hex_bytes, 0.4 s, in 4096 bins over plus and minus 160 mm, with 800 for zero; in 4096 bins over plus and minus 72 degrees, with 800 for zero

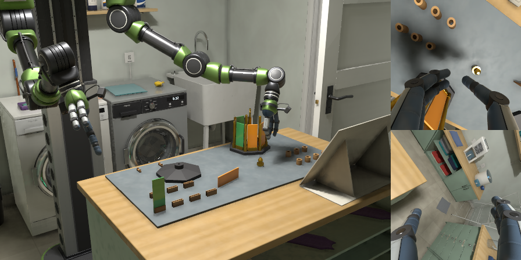R -276 359 1006, 40 59 -70, -6 -74 -67, 126, tips 0 -75 146, 12 74 147, -12 74 147. L 304 590 1659, 5 100 4, -52 6 -85, 22, tips 0 20 145, 12 -19 146, -12 -19 147. Base. Camera 1573, -1 32 95, 100 2 0

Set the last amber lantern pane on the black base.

800800800800800800000800800800800800800800800800696C4E8E67286764B5D3C800800800800800800800800800800800800
